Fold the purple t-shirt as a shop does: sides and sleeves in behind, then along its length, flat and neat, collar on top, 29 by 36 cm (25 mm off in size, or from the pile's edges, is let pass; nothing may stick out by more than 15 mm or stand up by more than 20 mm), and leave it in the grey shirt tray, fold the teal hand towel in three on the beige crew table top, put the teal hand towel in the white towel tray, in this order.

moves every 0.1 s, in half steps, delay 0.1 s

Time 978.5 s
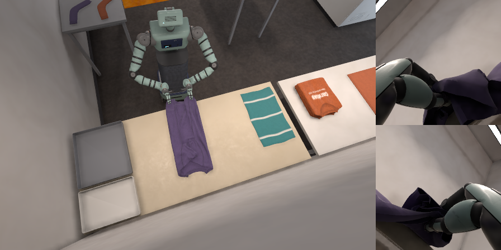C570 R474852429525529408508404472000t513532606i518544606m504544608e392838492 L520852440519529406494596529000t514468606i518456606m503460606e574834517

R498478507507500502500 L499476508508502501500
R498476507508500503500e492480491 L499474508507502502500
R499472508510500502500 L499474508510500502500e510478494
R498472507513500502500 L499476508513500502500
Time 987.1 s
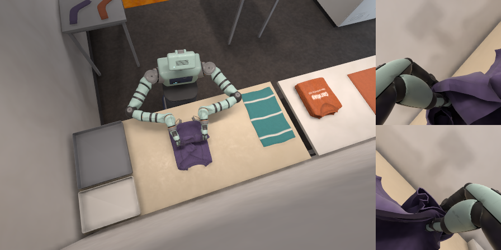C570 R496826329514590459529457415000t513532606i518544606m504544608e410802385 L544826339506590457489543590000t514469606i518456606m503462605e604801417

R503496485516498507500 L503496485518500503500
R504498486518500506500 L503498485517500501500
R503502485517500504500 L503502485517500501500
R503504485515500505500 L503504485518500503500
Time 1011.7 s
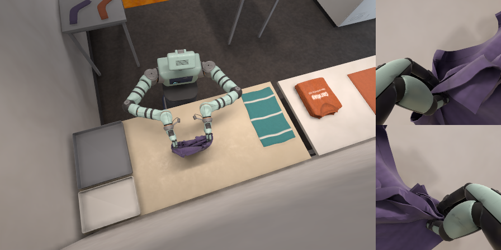C570 R492786316516581443521441422002t514534603i518550606m505548605e411781386 L545786328509581442487558580000t513464603i517450605m503452605e598780414

L500496503
L500494503
R501482507e507508496 L500482506497500500500e493512495
R501460507497500500500e516514497 L499462508e485524495
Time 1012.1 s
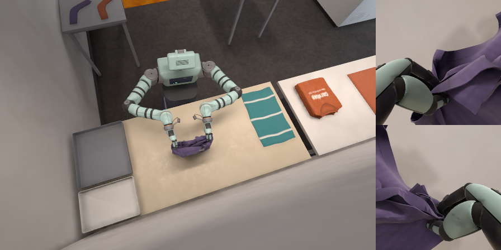C570 R492785317516581443521441422002t514534603i518550606m505548605e412781386 L545785328510581442487559580000t513464603i517450605m503452605e598781414

R501448507e523512502 L499448508e475522495
R498448507e527510503 L500448506t504471483e467520499
R500460503e529512504 L498460504e463524497
R500476497500502500500e531518505 L500476497e460530500
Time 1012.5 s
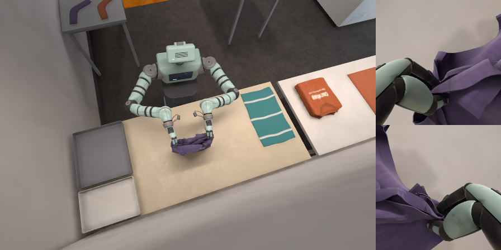C570 R492773317516580443522441423002t514534603i518550606m505548605e416783387 L544773329509581442488559580000t514465603i517451605m503453604e591785414

R502494493e533534501 L502494493e459546495
R500502494e523532499 L502504496500498500500e471540493
R500502500500500500500e510518497 Le488520495
Lm501510495
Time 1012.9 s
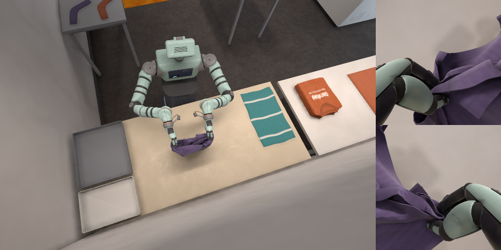C570 R492774316516581443521441422003t514534603i518550606m505548605e421788387 L545774327510581442487558580000t514465603i517451605m503453604e586792413

hold
hold
hold
hold
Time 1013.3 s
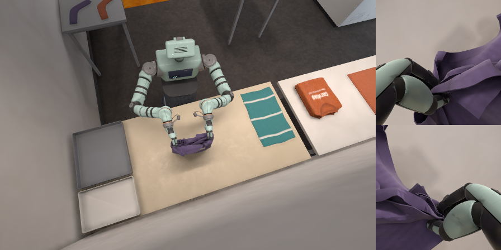C570 R492774316516581443521441422003t514534603i518550606m505548605e421788387 L545774328510581442487559580000t514465603i517451605m503454604e586792413

hold
hold
hold
hold
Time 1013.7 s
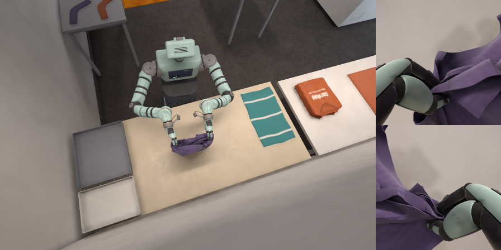C570 R492774316516581443521441422003t514534603i518550606m505548605e421788387 L545774328510581442487559580000t514465603i517451605m503454604e586792413

hold
R500496503
hold
L500496503
hold
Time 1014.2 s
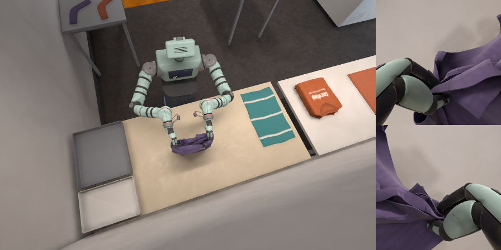C570 R492774316516581443521441422003t514534603i518550606m505548605e421788387 L545774328510581442487559580000t514465603i517451605m503454604e586792413

R500492494 L498492501
R500488479497496500500 L497488497497496500500
R502486472496494498500 L495486494496494498500
R501486470496496498500 L493486492496494498500
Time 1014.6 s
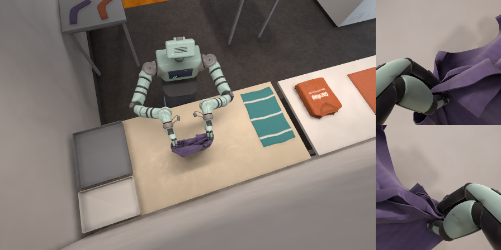C570 R492773313517580443523440423002t514534603i518550606m505548605e422787387 L544772327511580441486560579000t514465603i517451605m503454604e584790412

R501484470496496498500 L495486494497494500500
R502484472496494498500 L496486495497494500500
R502484472496494498500 L495486494494494500500
R502484472496496498500 L493486495494494500500
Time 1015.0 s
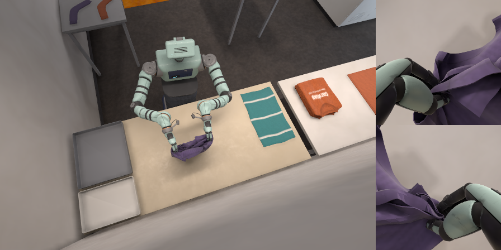C570 R493770304520579442525438426002t514534603i518551606m505548605e424784386 L543770324514578440482562576000t514465603i517451605m503453604e581789410

R504486471496496498500 L495484494496494498500
R504486471496494498500 L493484492496496498500
R503486473494494500500 L493486492496494498500
R503486473494496500500 L493486495497494500500
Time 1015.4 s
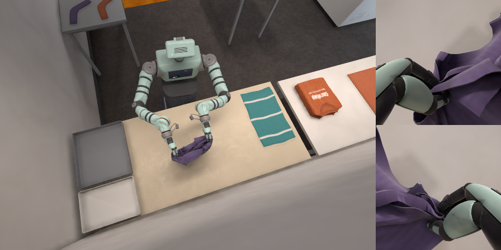C570 R494768298523577441527437428002t514534603i518551606m505548605e428782385 L542768322517577438480564574000t514465603i517451605m503453604e577787409

R503484473496496498500 L492486494497494500500
R505486472496496498500 L492486494494494500500
R505484472496496498500 L492486494494496500500
R505486475496496498500 L492484494496496498500
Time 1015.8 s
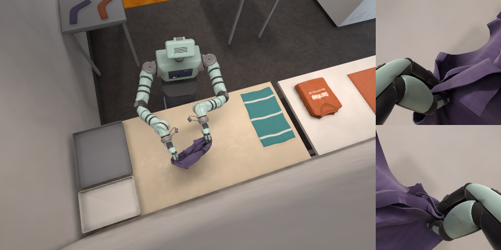C570 R495766290526576440530435430002t515534603i518551606m505548605e434778384 L540765319521575437477566571000t514465603i517451605m503453604e574785408

R503488485496496498500 L495488497497496500500
R502492496
hold
hold
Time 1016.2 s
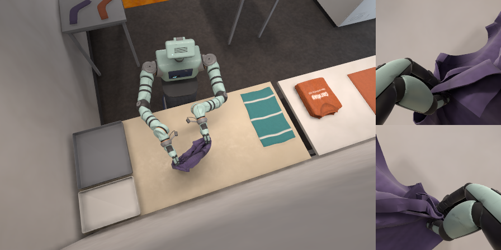C570 R495764287528574439531433432002t515534603i518551606m505548605e436776384 L539764318522574437476567570000t514465603i517451605m503453604e572784407

hold
hold
hold
hold
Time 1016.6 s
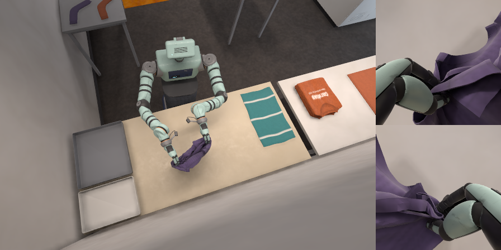C570 R495764287528574439530433432002t515534603i518551606m505548605e436776384 L539764318522574436476567570000t514465603i517451605m503453604e572784407

B501499500
B502494497
B505485493
B508476489
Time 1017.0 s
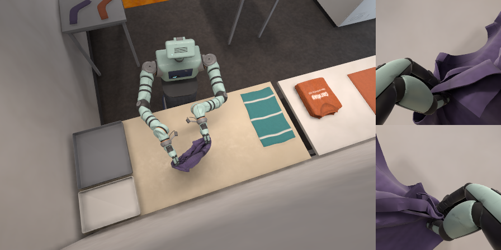C570 R493764286527574439530433432002t515534603i518551606m505548605e432776383 L538764317521574436476567570000t514465603i517451605m503453604e568784405

B510468484
B513460480
B515453478
B517447475
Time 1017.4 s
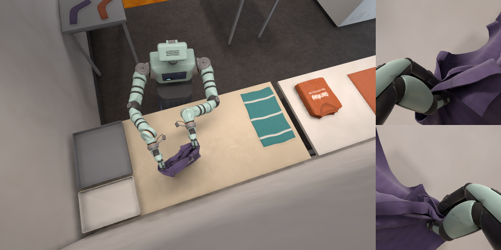C570 R462764277524574437526433430002t515534603i518551606m505548605e410776379 L508764305517574435480567571000t514465603i517451605m503453604e546784392

B518442472
B519439471
B520437470
B520436469
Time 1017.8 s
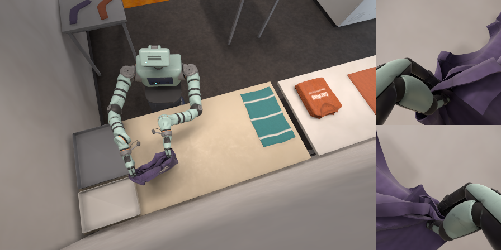C570 R424764269519574436520433429002t514534603i518551606m505548605e375776374 L472764294512574434486567573000t514465603i517451605m503453604e512784375

B519437470
B519439471
Rm499488494 B518443473
L504496505500500500500 B516448475
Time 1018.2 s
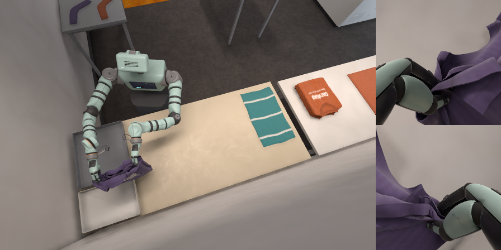C570 R372764263512574434513433427002t514534603i518551606m504549605e339776372 L422764283506574433494567574000t514465603i517451605m503454604e476784361

Rm500488494 B515454478
B513460481
B510468485
B507477489
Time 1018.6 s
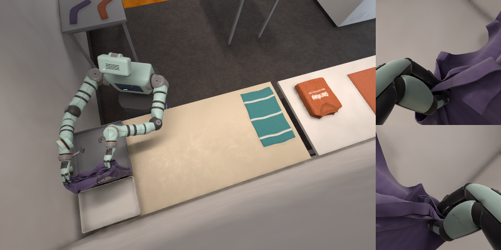C570 R344764262509574434509433426002t513534603i518551606m502549605e315776373 L395764279502574433498567574000t514465603i517451605m503454604e452784354

B505486493
hold
L510496502
hold
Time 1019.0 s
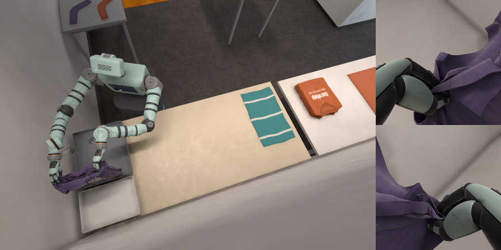C570 R336764262507574433508433426002t513534603i518551606m503549605e311776373 L387764278501574433499567574000t514465603i517451605m503454604e447784352

hold
hold
hold
hold
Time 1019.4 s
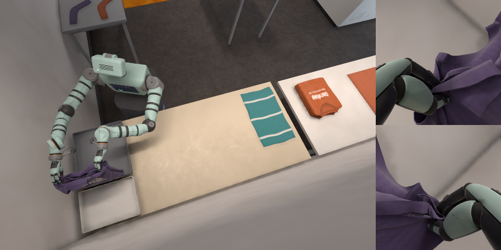C570 R336764262507574433508433426002t513534603i518551606m503549605e311776373 L387764278501574433499567574000t514465603i517451605m503454604e446784352

hold
hold
hold
hold
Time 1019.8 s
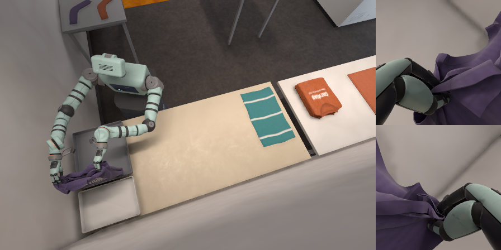C570 R336764262507574433508433426003t513534603i518551606m503549605e311776373 L388764278501574433499567574000t514465603i517451605m503454604e447784352

hold
hold
hold
hold
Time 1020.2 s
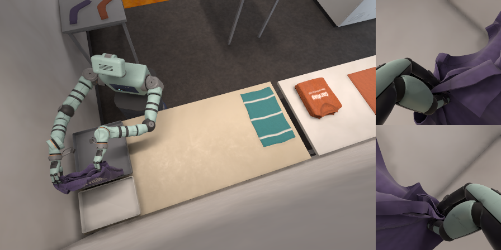C570 R336764262507574433508433426003t513534603i518551606m503549605e311776373 L387764278501574433499567574000t514465603i517451605m503454604e447784352

hold
hold
hold
hold
